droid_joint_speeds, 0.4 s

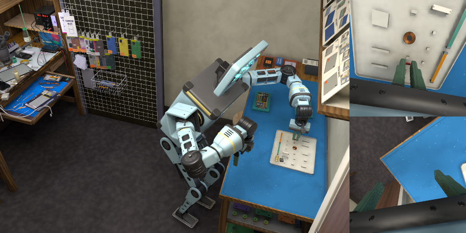R joints 130 51 -77 124 -70 104 -104, 389 -212 1057, 0 0 -100, 0 100 0, 110. L joints 125 50 -103 103 93 -82 160, 512 263 897, 0 0 -100, -96 -30 0, 11. Torso joints 393. Base. Camera 850 -1358 2329, -47 60 -65, 79 61 0

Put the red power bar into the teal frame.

[-0.01, 0.00, 0.00, 0.00, 0.00, 0.00, 0.00, 0.00, 0.06, 0.34, 0.03, 0.14, 0.00, -0.10, -0.65, 0.92, 0.001, 0.000, 0.000, 0.000]
